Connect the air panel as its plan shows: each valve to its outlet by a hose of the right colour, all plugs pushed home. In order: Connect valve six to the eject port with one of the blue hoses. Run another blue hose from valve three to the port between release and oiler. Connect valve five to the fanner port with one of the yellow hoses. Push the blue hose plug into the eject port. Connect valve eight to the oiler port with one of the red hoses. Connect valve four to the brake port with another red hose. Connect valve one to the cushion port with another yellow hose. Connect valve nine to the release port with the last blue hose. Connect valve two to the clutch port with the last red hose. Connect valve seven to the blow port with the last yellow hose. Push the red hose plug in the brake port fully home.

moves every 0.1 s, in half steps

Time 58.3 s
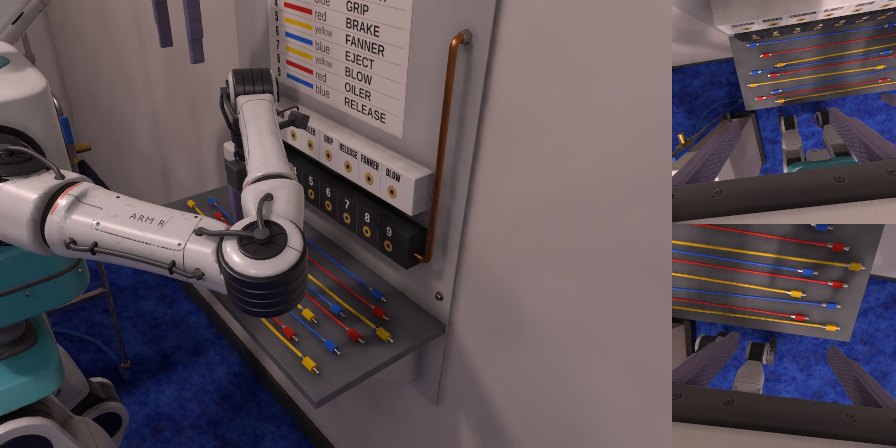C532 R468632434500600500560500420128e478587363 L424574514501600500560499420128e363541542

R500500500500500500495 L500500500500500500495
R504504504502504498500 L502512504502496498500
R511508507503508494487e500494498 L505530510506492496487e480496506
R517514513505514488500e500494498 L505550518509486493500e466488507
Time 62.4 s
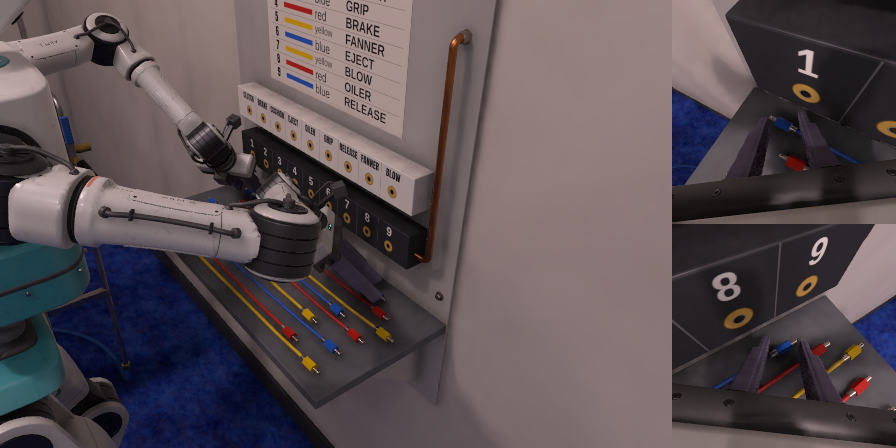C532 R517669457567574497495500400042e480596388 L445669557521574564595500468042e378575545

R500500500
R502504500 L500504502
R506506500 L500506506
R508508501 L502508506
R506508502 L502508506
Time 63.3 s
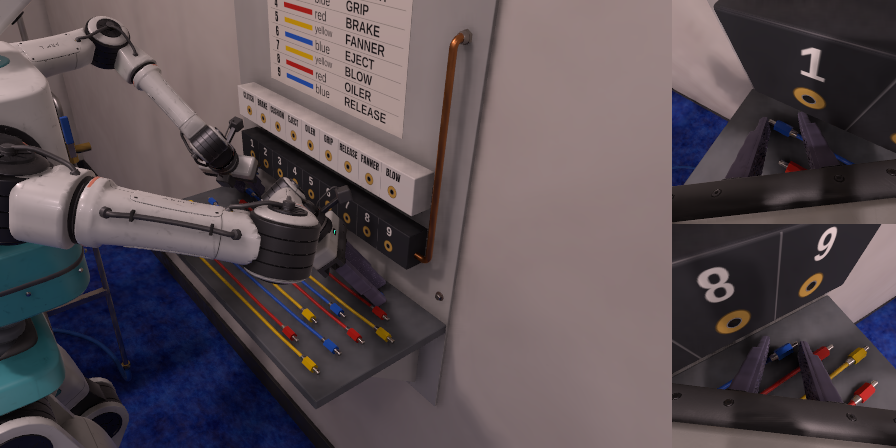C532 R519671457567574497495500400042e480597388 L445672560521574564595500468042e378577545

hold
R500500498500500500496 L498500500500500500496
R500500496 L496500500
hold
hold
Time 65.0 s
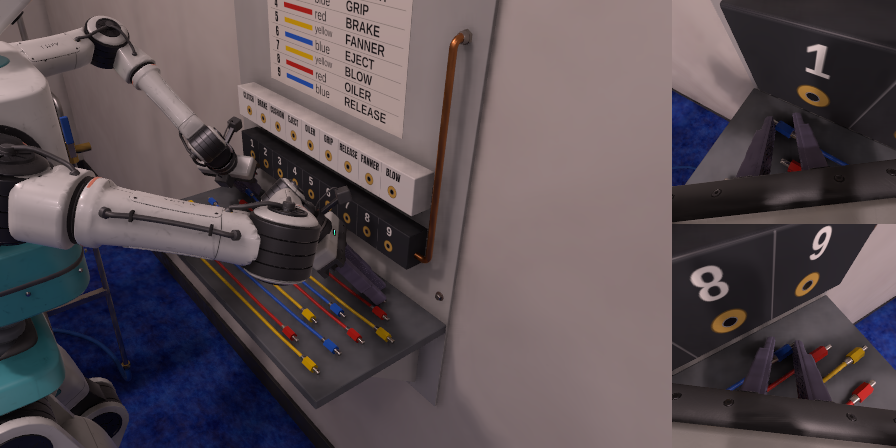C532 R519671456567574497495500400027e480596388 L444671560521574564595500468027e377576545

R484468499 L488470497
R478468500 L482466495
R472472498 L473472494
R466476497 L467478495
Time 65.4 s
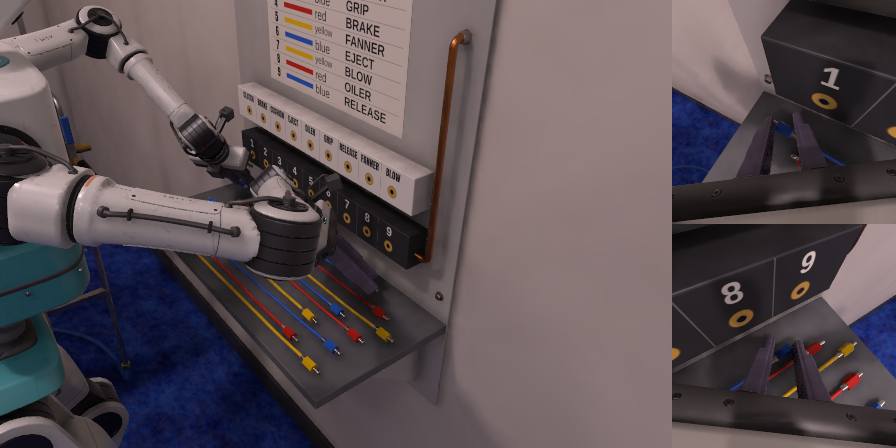C532 R514664456567574497495500400027e481594387 L440665559522574564595499468027e373571548

R460482497500498500500 L461482495500502500500
R458486499500496500500 L458484497e458498522
R462488501498494500500 L458488499500502500500e456504522
R468494503498492500500 L462494499500504502500
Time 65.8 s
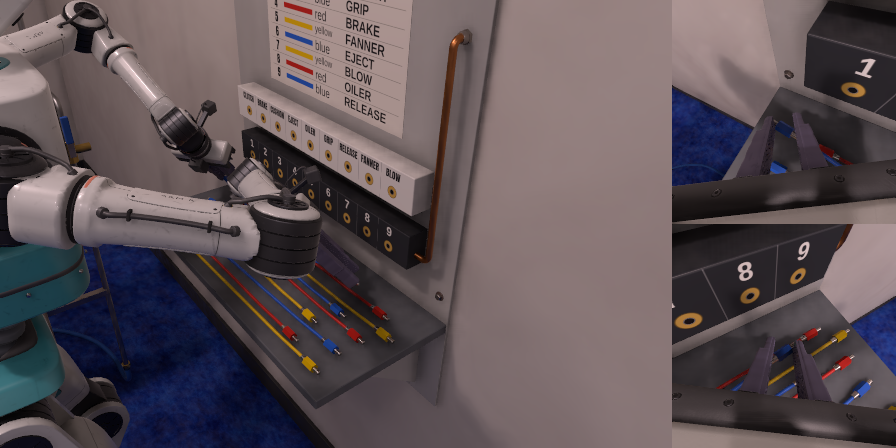C532 R505661456567574499498500400027e481593387 L431662558523574563594499467027e364570552

R481510508500488500500 L472506500500506502500
R491526511500482500500 L480522502500508500500
R497530514500476500500 L486530501500508500500
R499528514500472500500 L492530501500506500500
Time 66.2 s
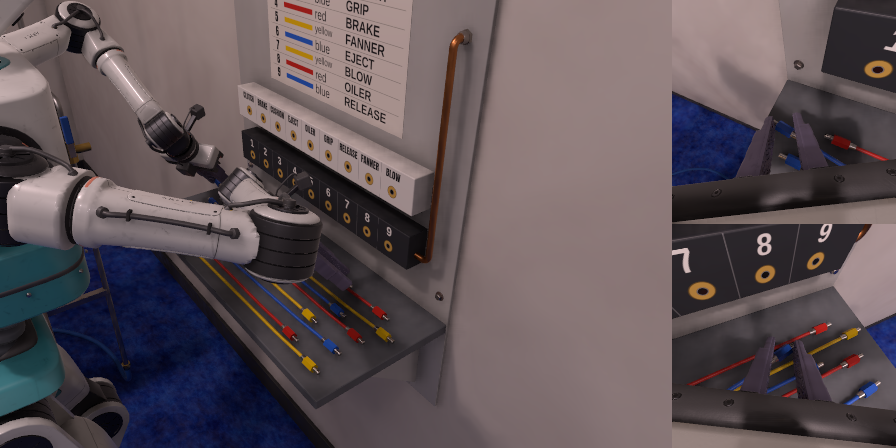C532 R502665458567574507511499401027e480594385 L426665558526574562592500461027e360571554

R503518514500472502500 L496522500
R509508515500472502500 L498514500
R511502517502474500500 L500508500
R514500519502474500500 L502506500
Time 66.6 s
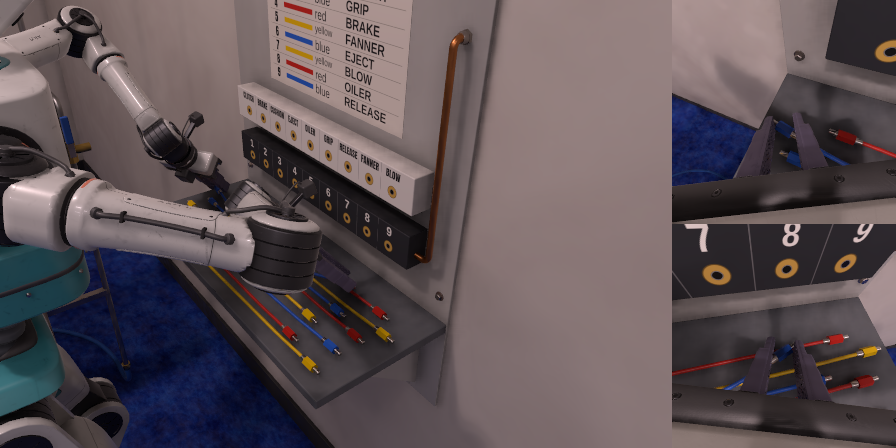C532 R504667462564574521532500405027e480593379 L425669558527574562592500460027e360573554

R514502519500474500500 L500506500
R513504517500474500500 L500508500
R513506515500474500500 L500510500
R511510515500474500500 L500510500
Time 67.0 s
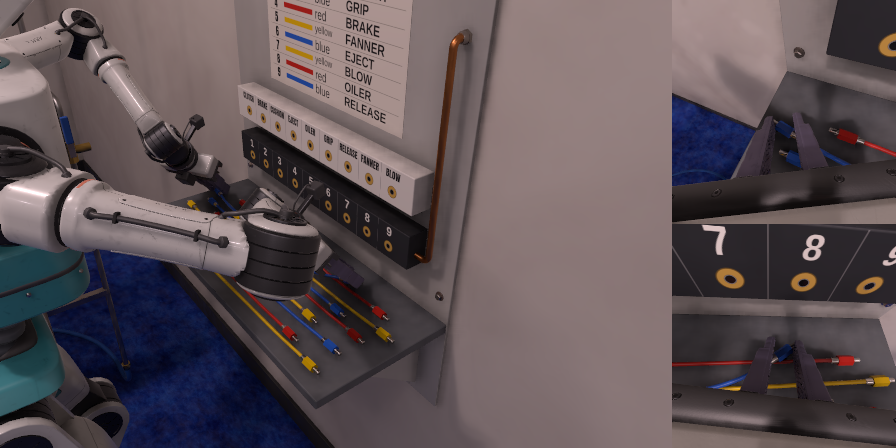C532 R507668465558574534551500414027e480592374 L426671558527574562592500460027e361575554

R507516511500478500500 L500508500
R502516506502486500500 L500506500
R502510500500494500500 L500504500
hold
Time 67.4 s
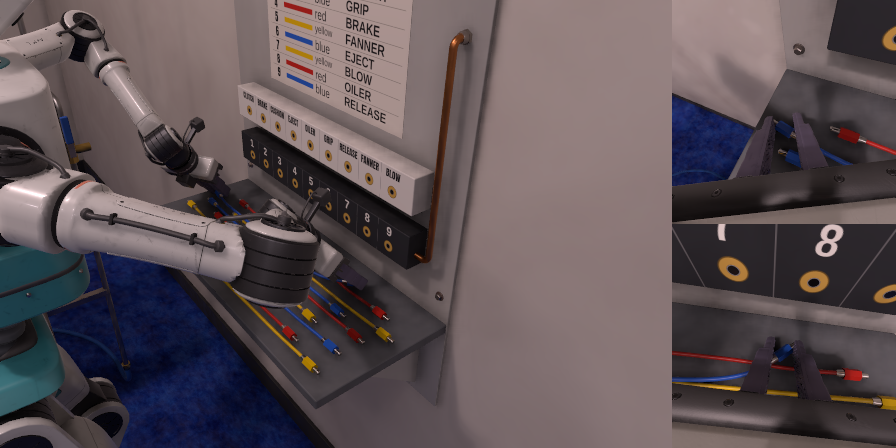C532 R508671467554574541560500420027e480592372 L426672558527574562592500460027e361575554

R500504500500500500500
hold
hold
R500502498498500500514 L500502500500500500514
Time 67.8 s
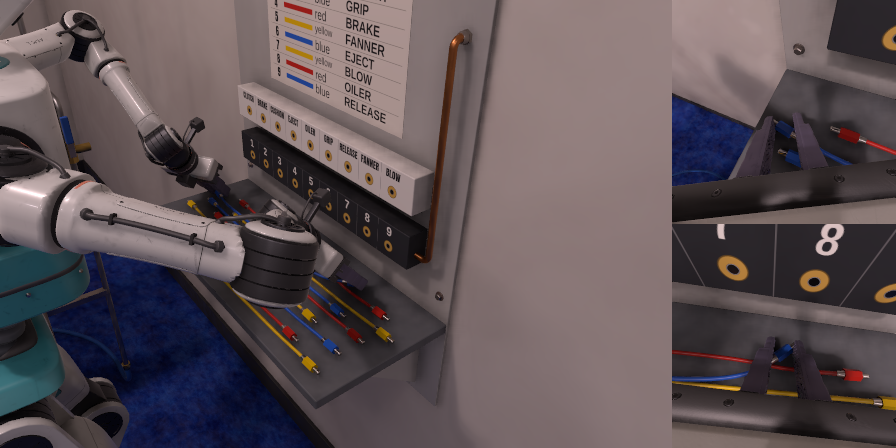C532 R508671467554574541560500420027e480592371 L426672558527574562592500460027e361576554

R500502498498500500509 L500502500500500500509
R500502500500500500500
hold
hold
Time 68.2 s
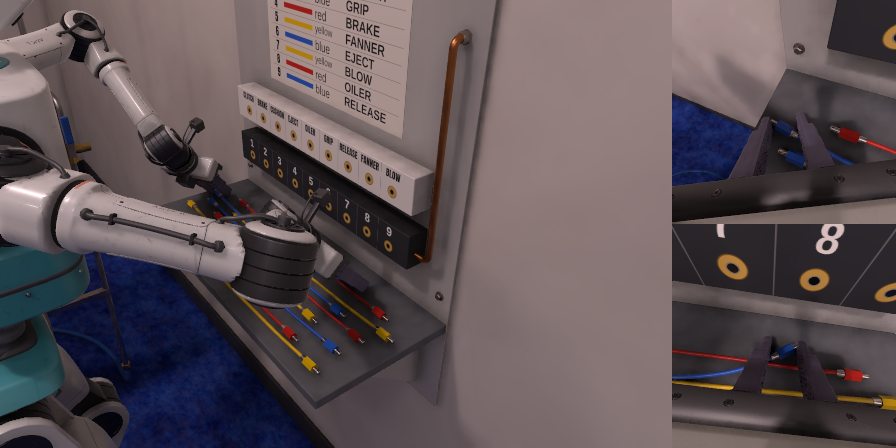C532 R508671467554574541560500420036e480592371 L426672558527574562592500460036e361576554

hold
hold
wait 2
R500500500500504500500 L500500500498496500500
R500500500500510500500 L500500500498488500500
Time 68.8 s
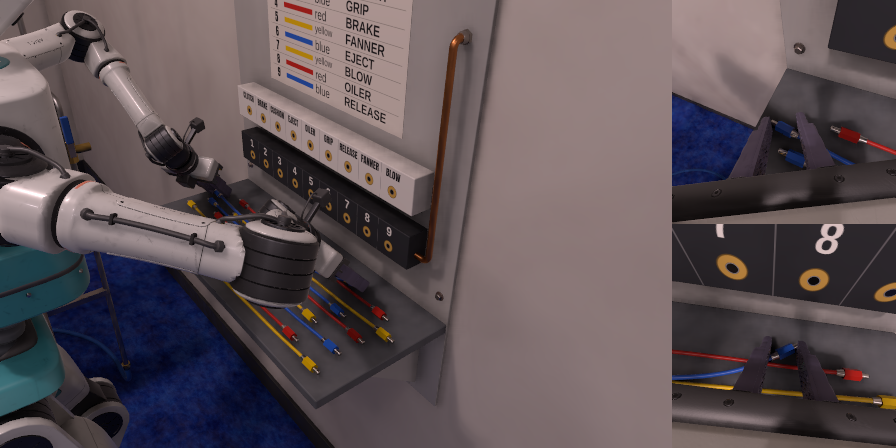C532 R508671467554574540559500419036e480592372 L426672558526574562592499462036e361576554

R500500500500516500500 L500500500496480500500
R498500498500522500500 L500500500494474500500
R498500498500526500500 L500500498492472501500
R498500500500526500500 L500500498492470499500
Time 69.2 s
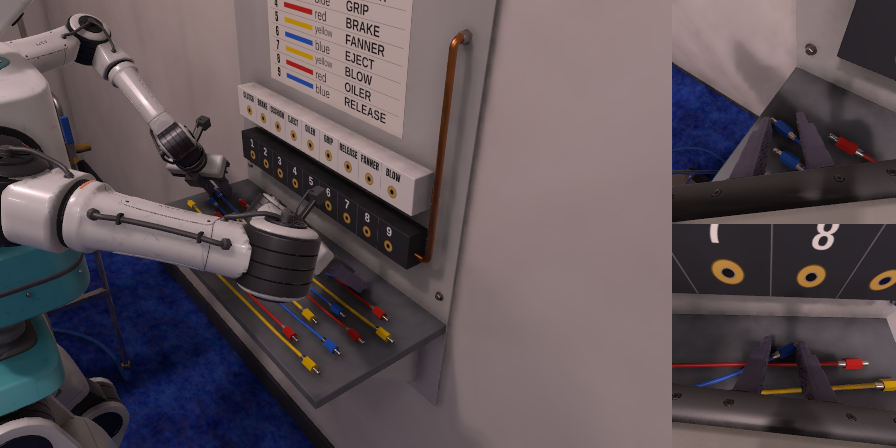C532 R508671467560574531546500411036e480594377 L426672558514577562598498479036e365577552

R498500500500526500500 L500500498494470498500
R498500498500526500500 L500500496494472498500
R498500500500526500500 L500498498494472497500
R498500500500526500500 L500498498494472497500
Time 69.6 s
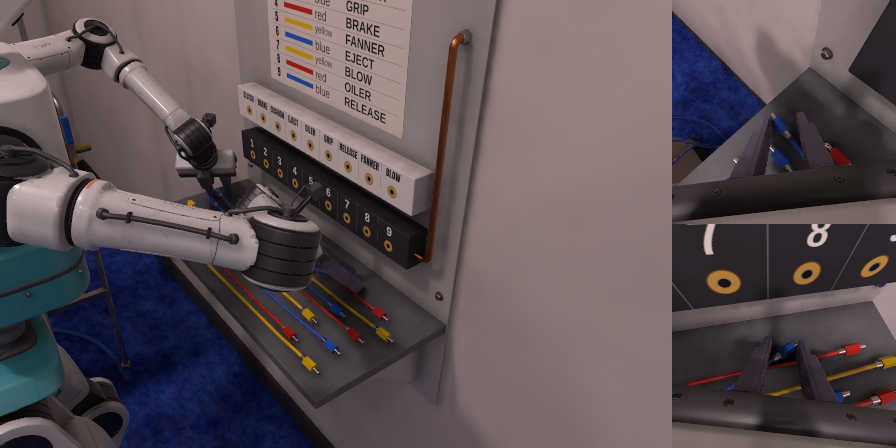C532 R507671467565574518527500404036e480597386 L426672557502580560600496502036e369579550

R498500500500526500500 L500500500494472497500
R498500500500526500500 L500502498494472497500
R498500498500526500500 L500500498494472495500
R498500498500526500496 L500498498496470494496
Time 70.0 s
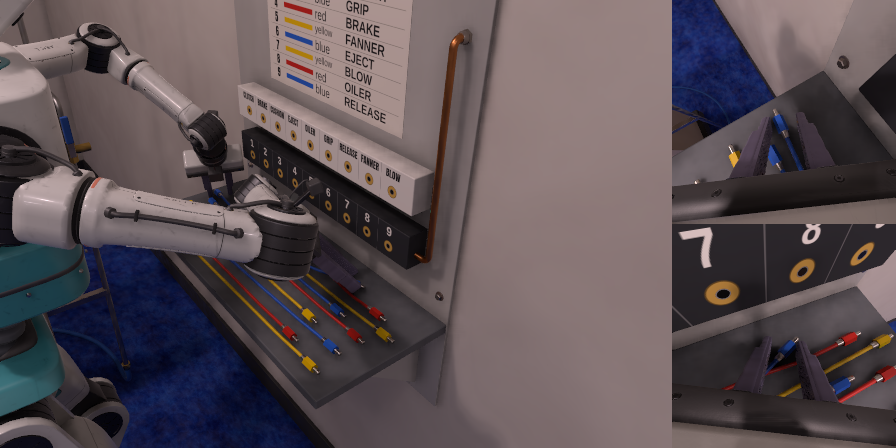C532 R507671466567574505507500400036e479599394 L426672557492583555597494524036e371581549

R498500500500526500500 L500500498496470494500
R498500500500526500500 L500502498496470494500
R500500500500524500500 L502500498496476494500
R500500500500518500500 L502498498498482496496
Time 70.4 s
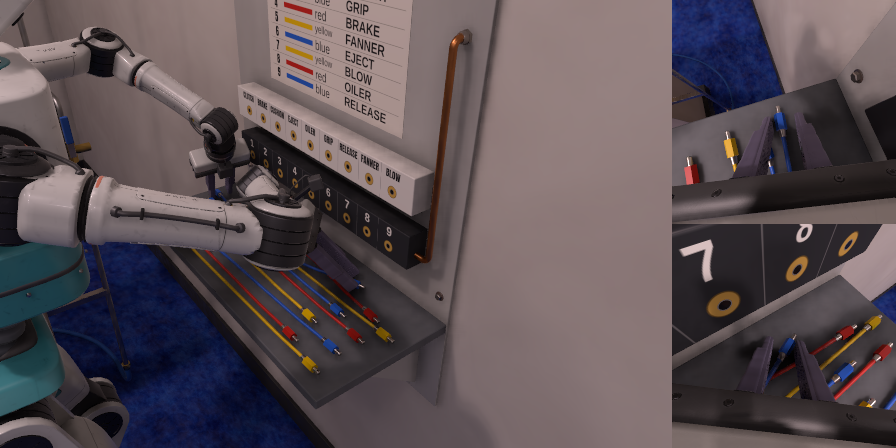C532 R507671466567574491487500401032e477601402 L426672556484586549589491545032e373582548

R500500500500508500496 L500500500500490498500
R498500500500502500500 L500500500500496500500
hold
L500500500
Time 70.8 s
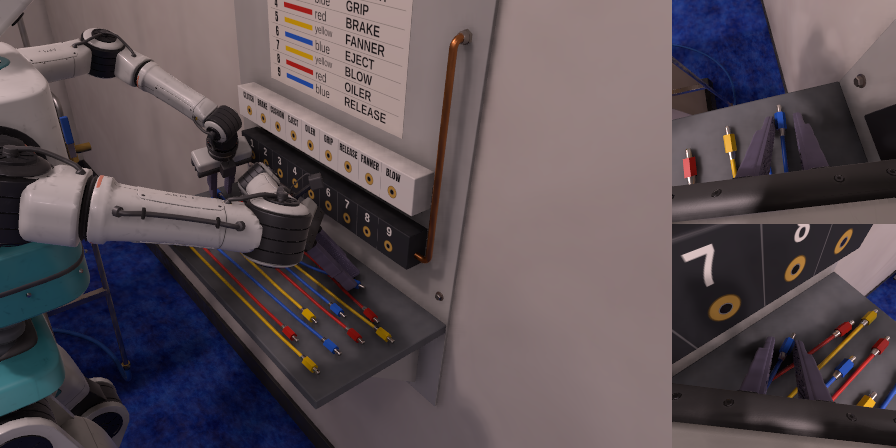C532 R507671466566574489483500401028e477602403 L426672556482586548586491550028e374583548

hold
hold
R502500498500504498503e499490510 L498500500500500500503
R502500498500510496497e498486520 L498500500500500500497
R502498500501514492500e496488528 L498502500498500502500
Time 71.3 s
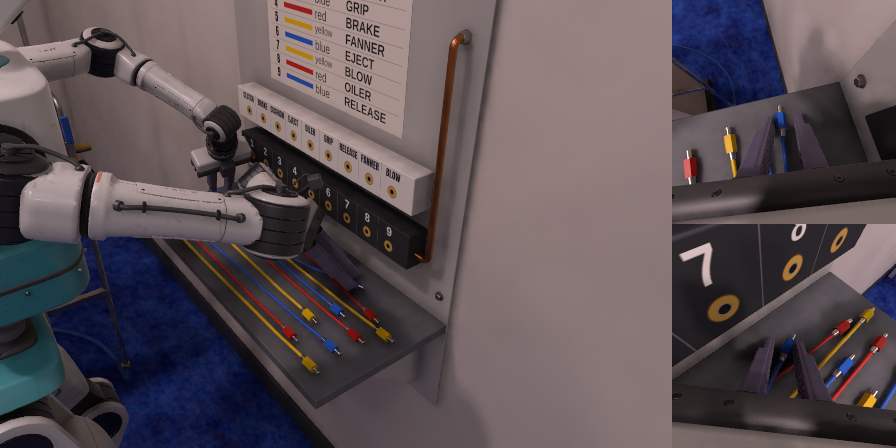C532 R507671466567572485478501402031e476600405 L426672556481586548586491549029e373582548

R502498498501518490495e493488533 L498502500498500502496
R502498496501520492500e491486535 L498500500
R502498496501520490491e491488535 L496500500498500502492
R502498498501520490500e489496531 L496502500
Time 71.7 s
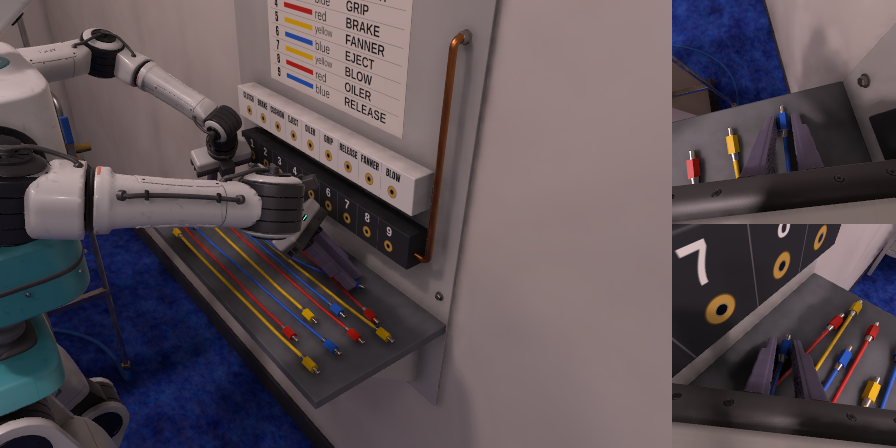C532 R507671465570567476464504407022e475597413 L425672556480586546587493550022e373583548

R500498500501518492500e486496529
R500500498501514492500e490494525 L498500502500500502500
R500500498502510494500e494494519 L498502500
hold
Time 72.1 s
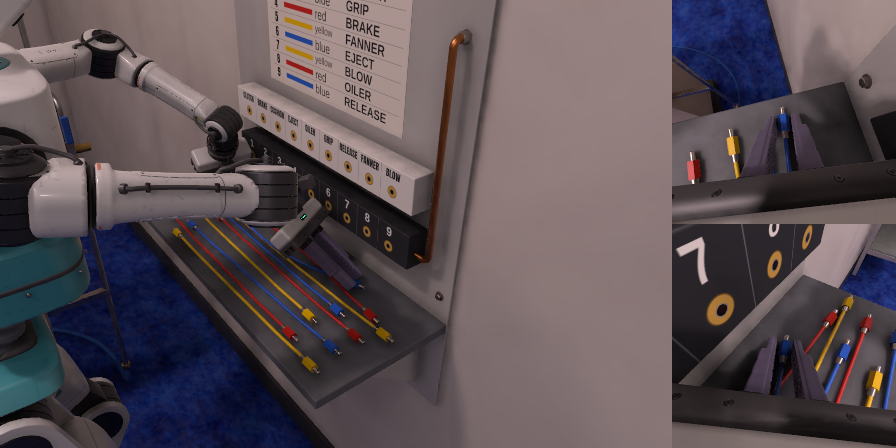C532 R507671465571564469455507411022e472596419 L425672556479586546587494550022e374583548

R500500500500502500503
R500500500500500500503
R500500500500500500503
R500500500500500500503
